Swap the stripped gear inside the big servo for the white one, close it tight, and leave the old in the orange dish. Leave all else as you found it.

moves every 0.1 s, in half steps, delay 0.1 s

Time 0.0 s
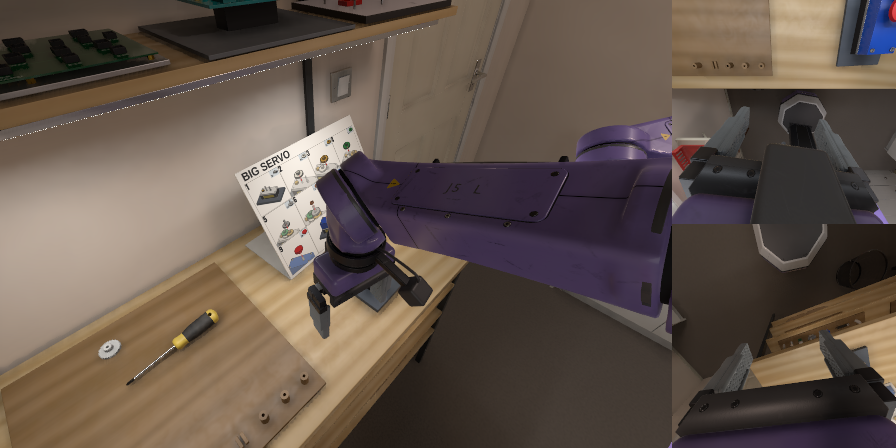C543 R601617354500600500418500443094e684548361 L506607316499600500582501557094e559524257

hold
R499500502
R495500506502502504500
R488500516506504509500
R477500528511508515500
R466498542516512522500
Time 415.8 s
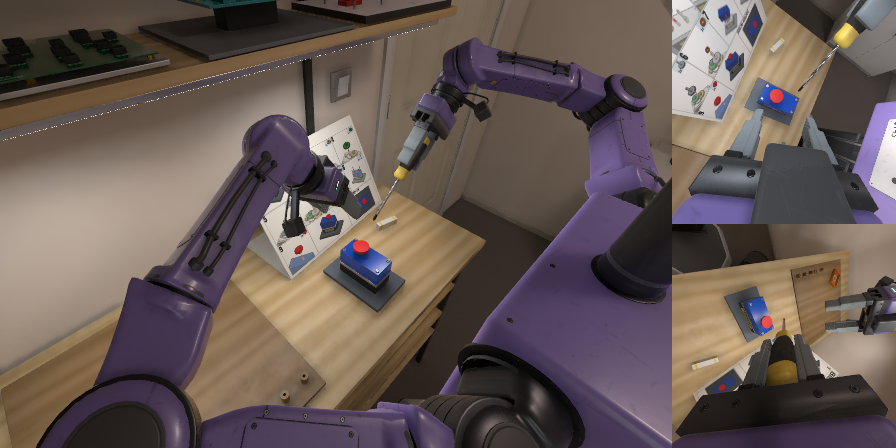C543 R532590390452576456443435449030e638564417 L502598367546579541581482444057e463574262

R408568434 L503490500543540505500
R431574445 L522516515528526505500
R451566459 L529530525
R471544472 L526526522507506501500
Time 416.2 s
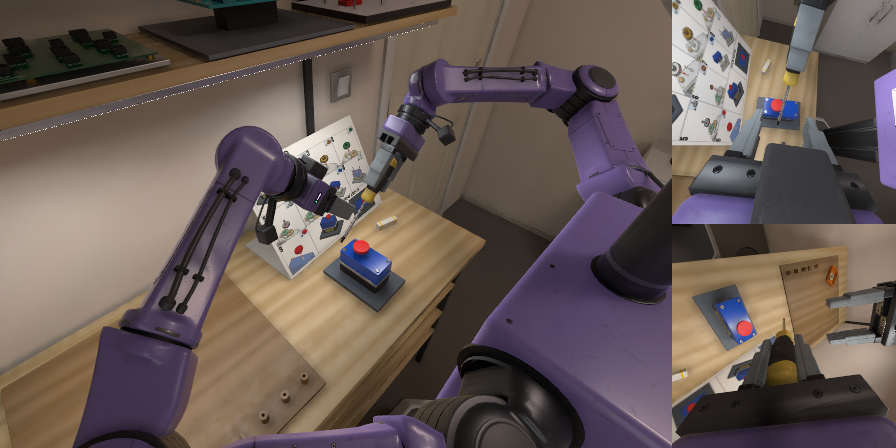C543 R517599380452576456443435450030e626563418 L502596367553570547568498426057e462578260

hold
hold
L503502500
hold
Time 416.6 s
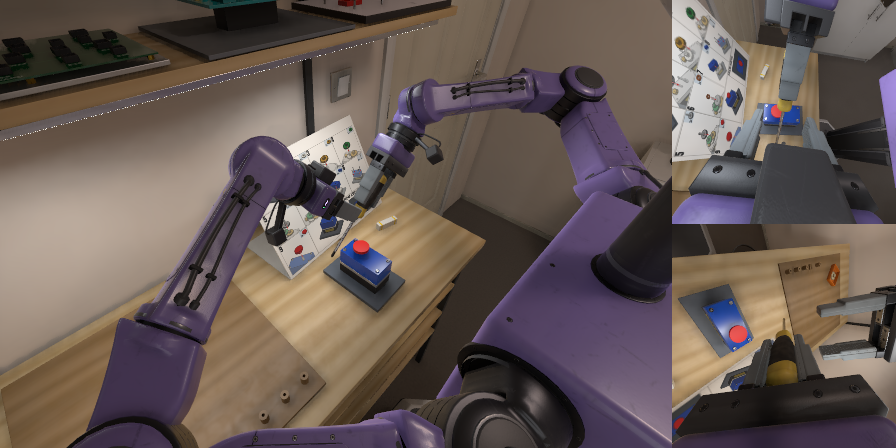C543 R515604377451575456444434450030e624563419 L505599369554570548566500425057e462579261

hold
L510514510
L522528518
L535544528
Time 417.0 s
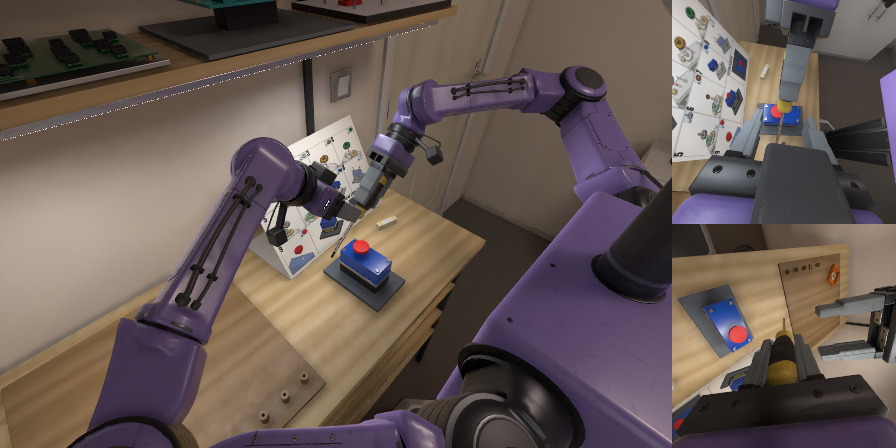C543 R515604377451575456444434450030e624563419 L506600370554570548566500425057e461579262

L542550534e495514537
L540548533
L535540528
L522526518
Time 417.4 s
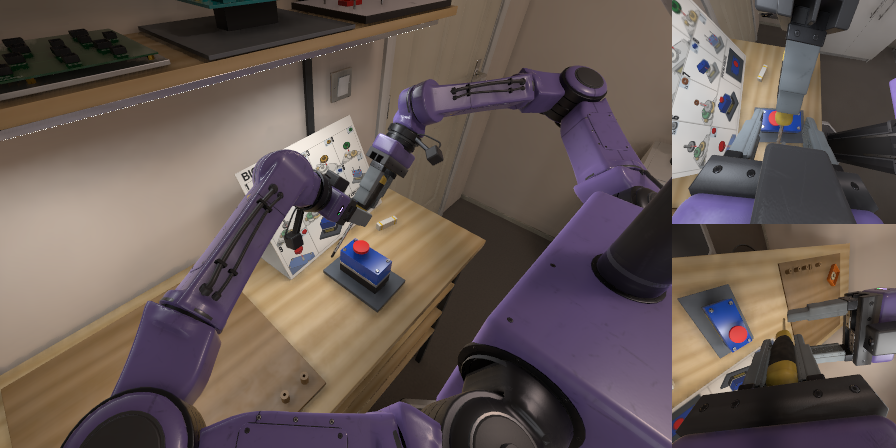C543 R515604377451575456444434450030e624563419 L512608375554570547566500425057e461581268

L513514510
L506506503
hold
hold
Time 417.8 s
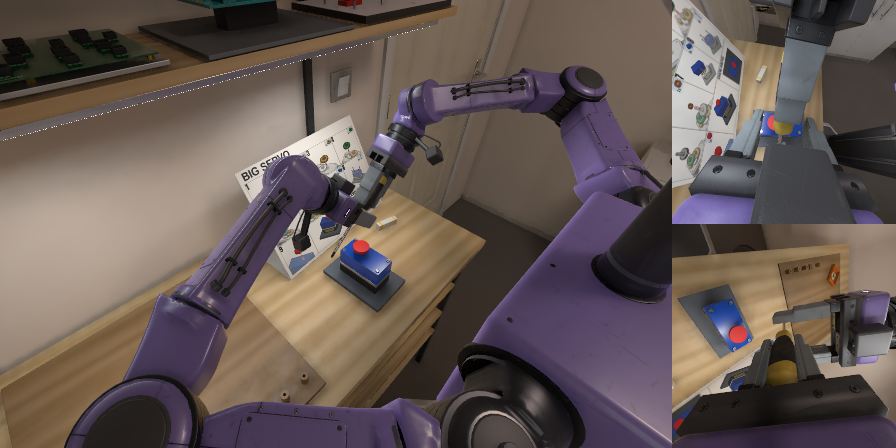C543 R515604377451575456444434450030e624563419 L514610376554570548566500425057e461581269

L500500500500500500460
L500500500500500500460
L500500500500500500460
L500500500500500500490
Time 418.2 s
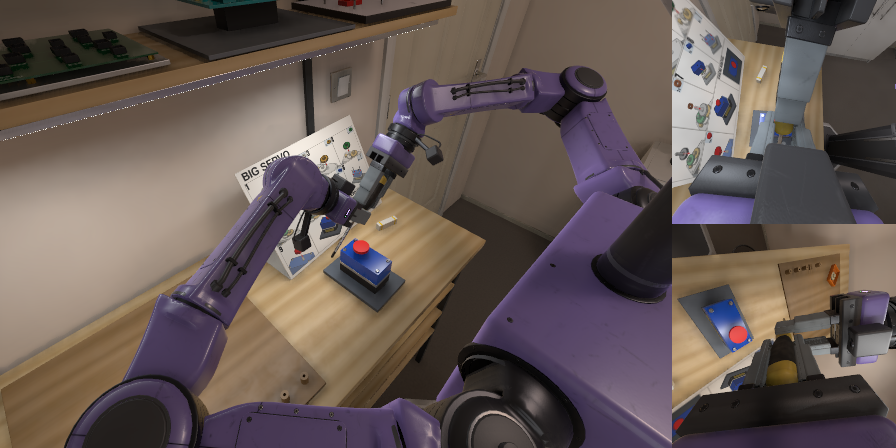C543 R515604377451575456444434450030e624563419 L513610376554570548566500425026e461581269

L500500500500500500490
L500498500500500500490
hold
hold
L501500499
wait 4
R500500500500500500532
hold
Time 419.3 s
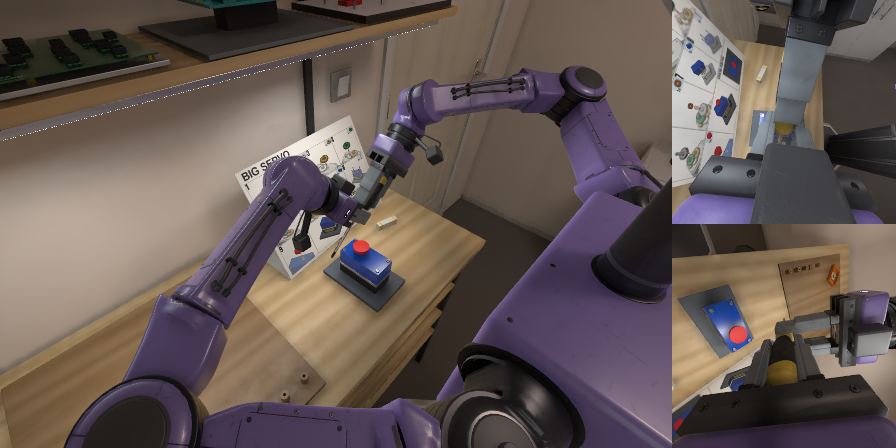C543 R515604377451575456444434450031e624563419 L513610376554570548567500425026e461581269

R500500500
hold
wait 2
R512482511
R526460522
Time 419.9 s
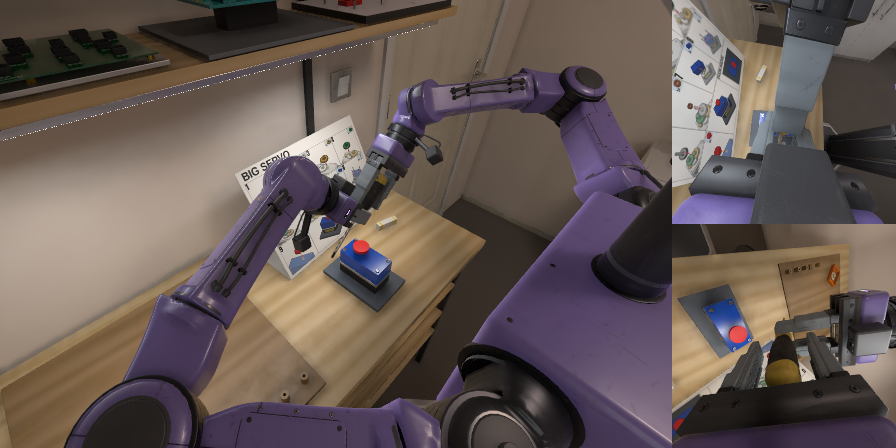C543 R515603377451575456444434450062e624563419 L514610376554570548566500425026e461581269

R545432540 L500498500
R562418551e561498494
R583430558e579510495
R602454561e596526495 L497500497
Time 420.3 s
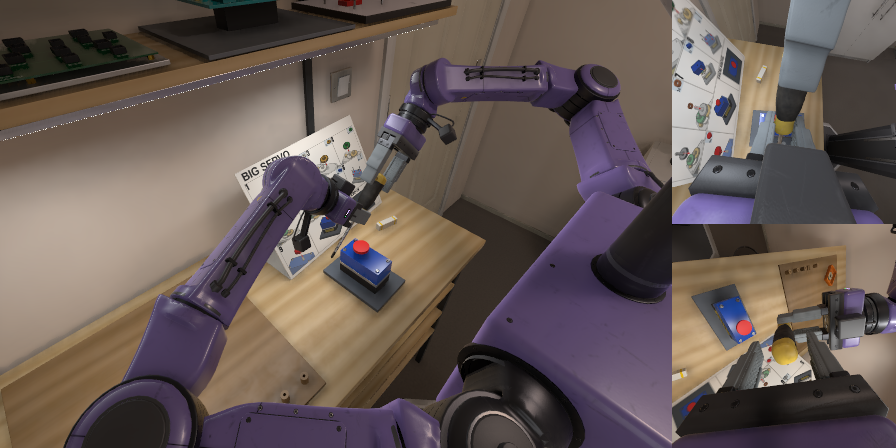C543 R523593384451575456444434450062e632563418 L513610376554570548566500425026e461581269

R619482561e610540492 L476506488496498504500
R627502561e616552486 L449514476490498507500
R631514559e617562479 L414522462483498515500
R633518558 L389528449479498519500
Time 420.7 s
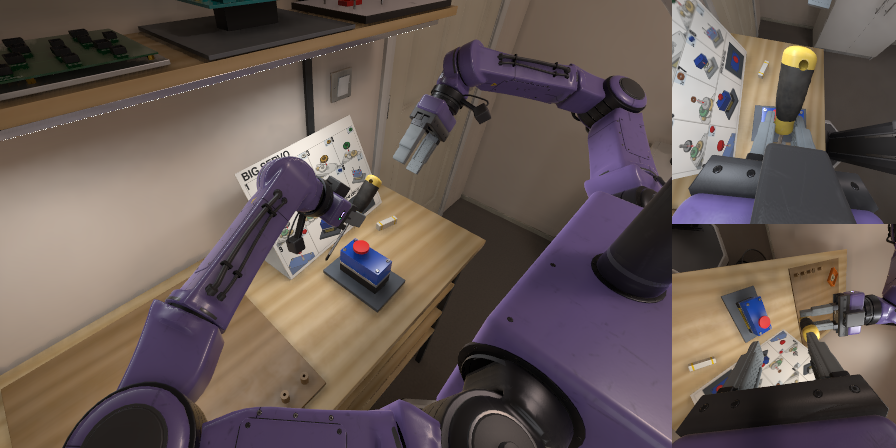C543 R541591394450575456444434450062e650570416 L508611373551573545567499426026e461581266

R633520558 L369532441476496522500
R633520558 L360534435475496523500
R630520555 L357534432474496525500e504500467
R624520552 L356534434474496525500e504500473
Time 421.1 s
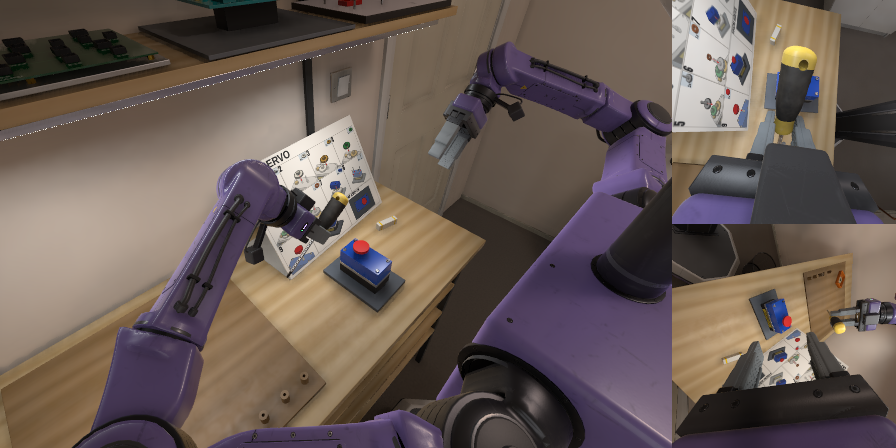C543 R561594403450575456444434450062e666581410 L487616364541583537569498427026e461581260

R604518544 L354534433474496525500e502504480
R581514536 L354534433475496526500
R553510523 L353534431475496526500
L353534431475496526500
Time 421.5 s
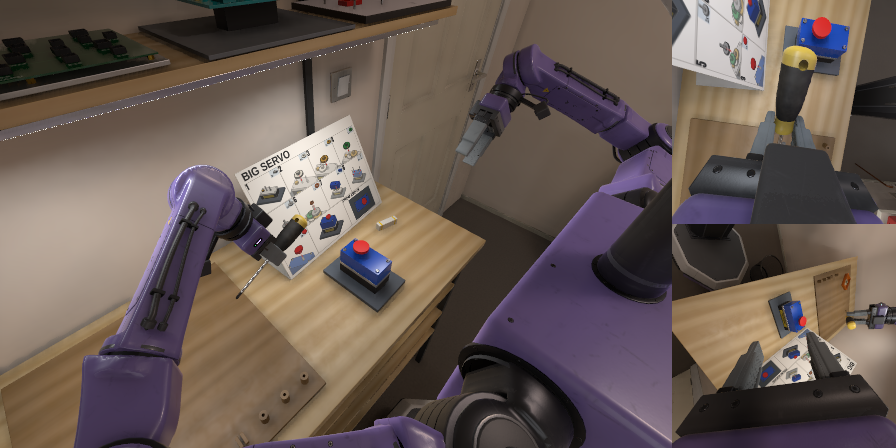C543 R576596409451575456444434450062e674589405 L465622354529592526570498429026e462581257

L353534431475496526500
L353532431475494526500
L354532433474494527500e499502507
R500500500 L354536433474494527500e497508511
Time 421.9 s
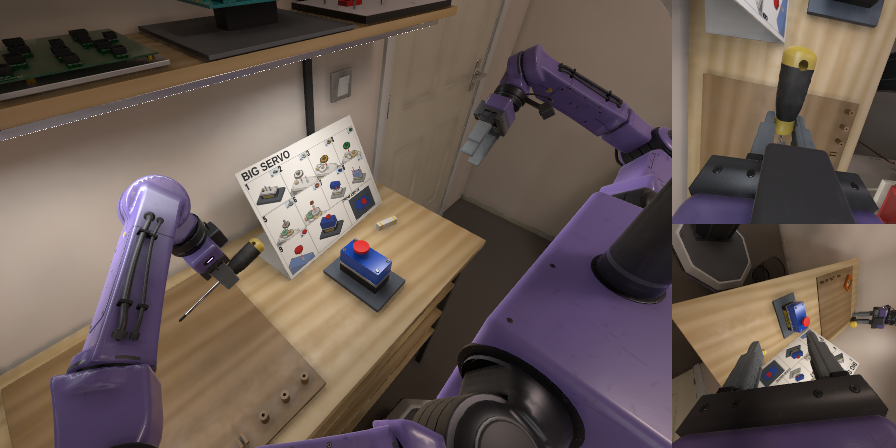C543 R577596409451575456444434450062e675589404 L443627344516598515572498431026e462581257

L361550437474494527500
L371570441475496526500
L399598453481496520500
L426620465489498514500
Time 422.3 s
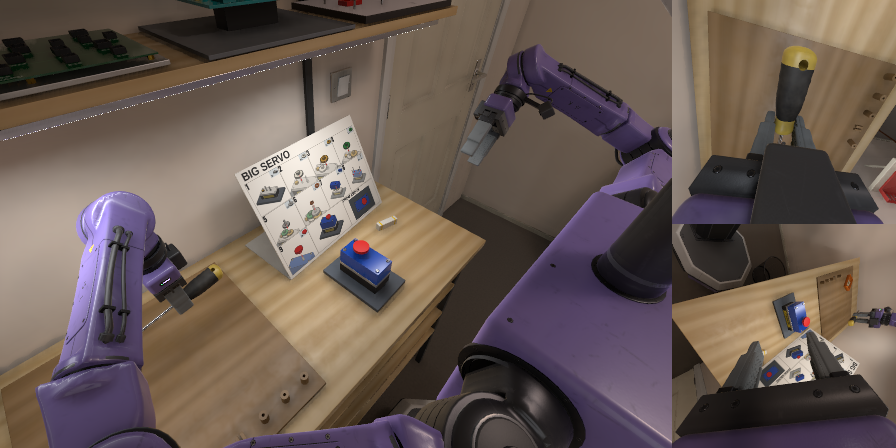C543 R577596409451575456444434450062e675589404 L423636335504600502574499433026e461583260

L457634478e494548506
L477634489
L491616495
L497592497
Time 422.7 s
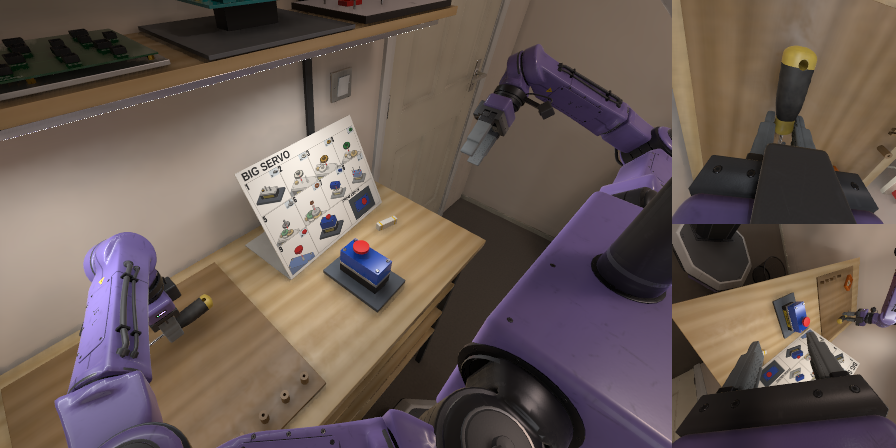C543 R577596409451575456444434450062e675589404 L417656332501600500575499433026e460590261

L500568500
L500550500
L500532500
hold
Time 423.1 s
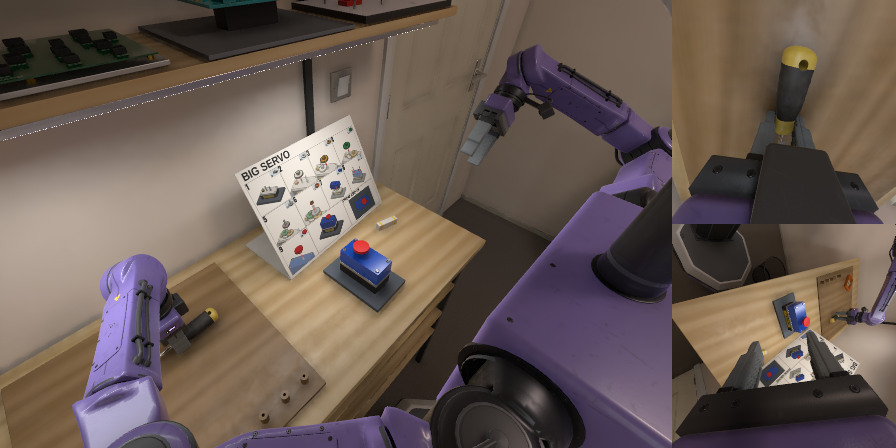C543 R577596409451575456444434450062e675589404 L417665332500600500575500433026e460592262

hold
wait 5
R496500502
hold
hold
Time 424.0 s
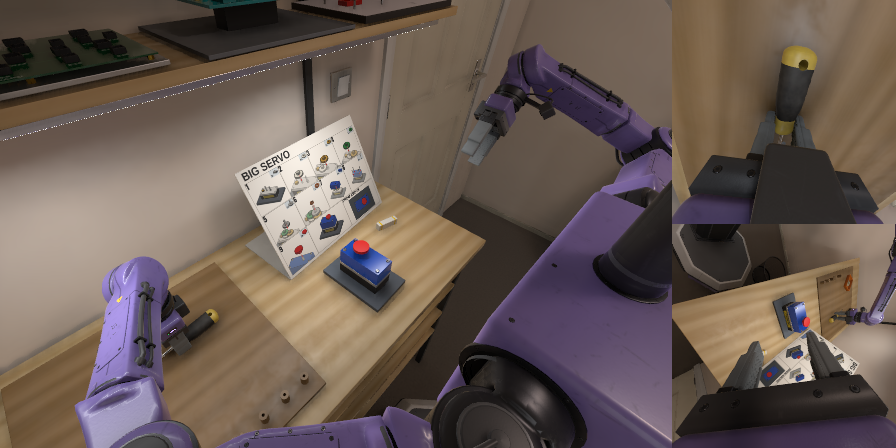C543 R577596409451575456444434450062e674589404 L417665332500600500575500433026e460592262

hold
hold
L500506500
L500504500500500500521
L500502500
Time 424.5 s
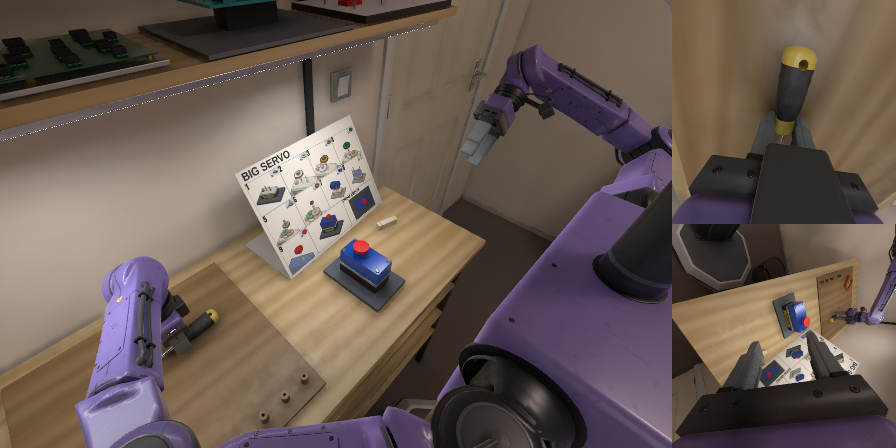C543 R577596410451575456444434450062e674589404 L417666332500600500575500433047e460592262

hold
hold
hold
hold
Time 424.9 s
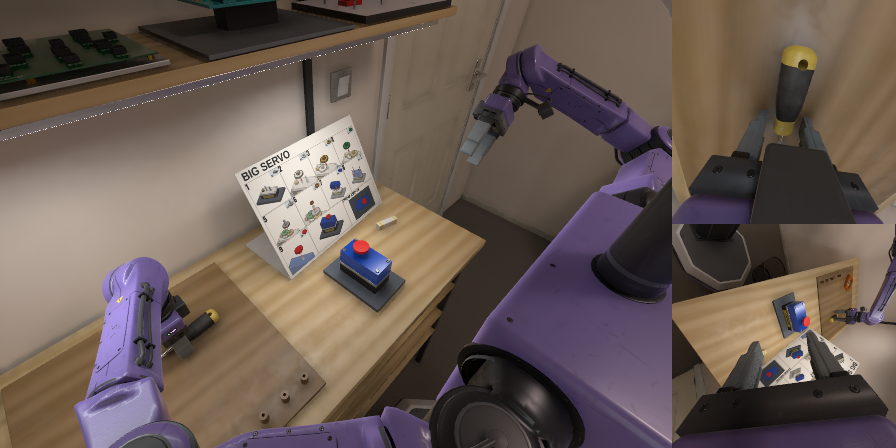C543 R577596410451575456444434450062e674589404 L417666332500600500574500433047e460592262

hold
L500478500
L500454500
L500420500
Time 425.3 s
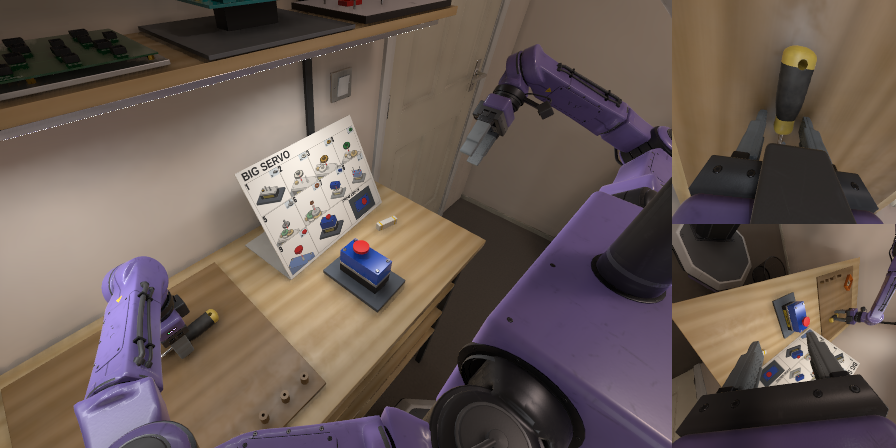C543 R577596410451575456444434450062e674589404 L417663332500600500575500433047e460591261

L503398500
L506380500e503468489
L514374497
L531374494
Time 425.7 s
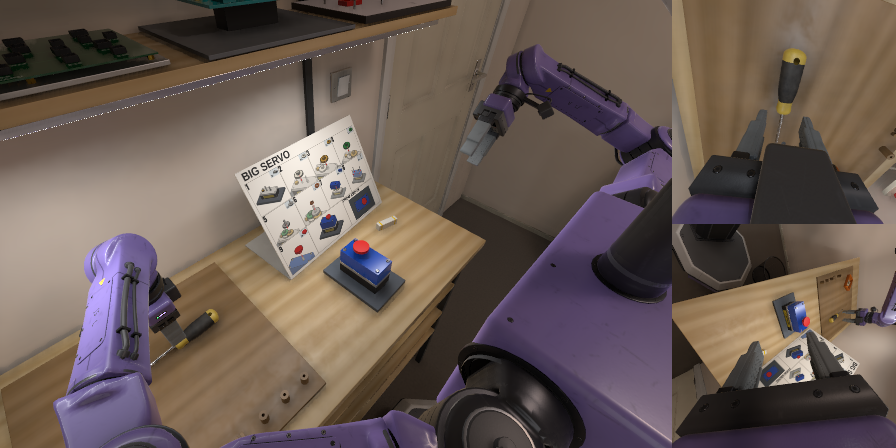C543 R577596410451575456444434450062e674589404 L418647332500600501575501433047e461586259

L549380489
L566396486
L577414483
L575434486
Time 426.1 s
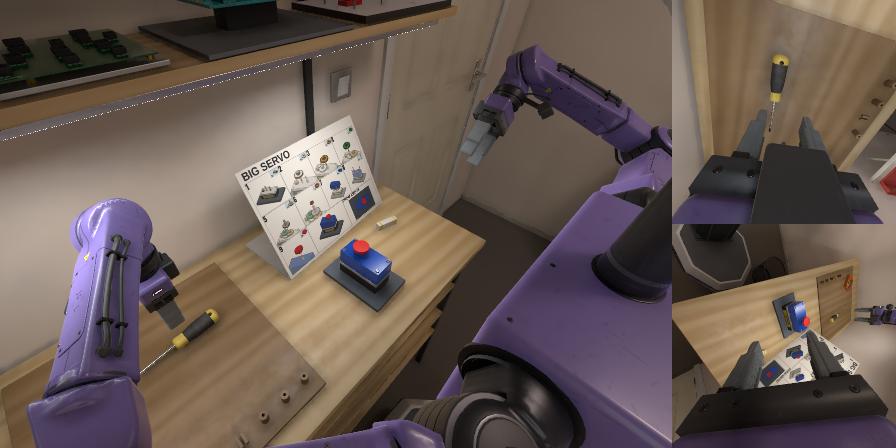C543 R577596410451575456444434450062e674589404 L426630330499600501575501433047e462581254

L562452487
L541470492
hold
hold
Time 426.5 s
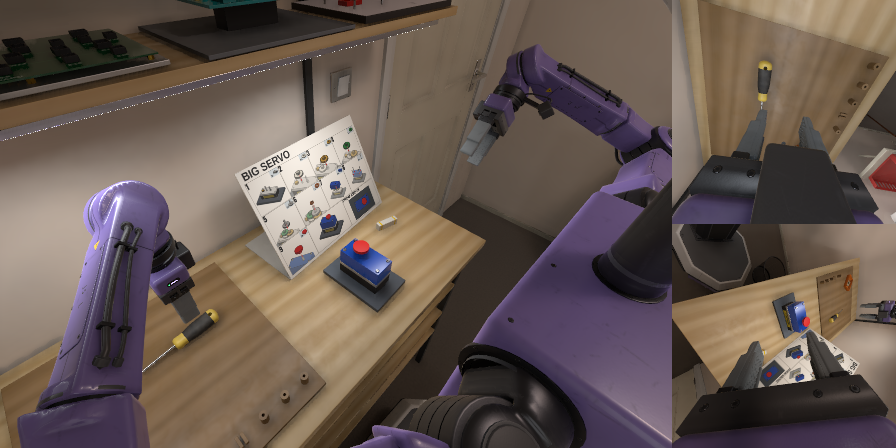C543 R577596410451575456444434450062e674589404 L434623329499600501575501433047e464579250

hold
hold
hold
hold
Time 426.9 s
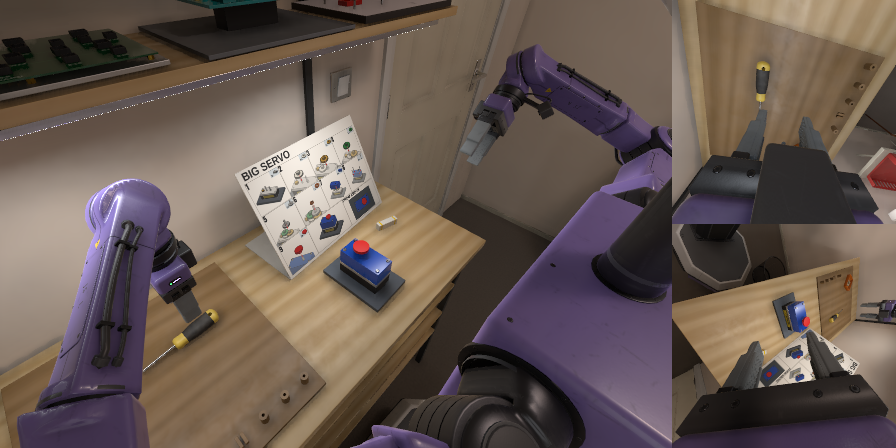C543 R577596410451575456444434450062e674589404 L434623329500600500575500433047e464579250

hold
hold
hold
hold
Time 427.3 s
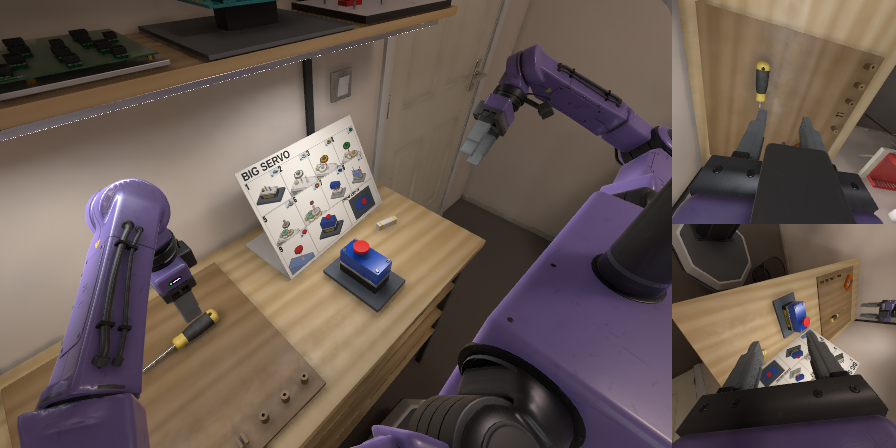C543 R577596410451575456444434450062e674589404 L434623329500600500575500433047e464579250

done
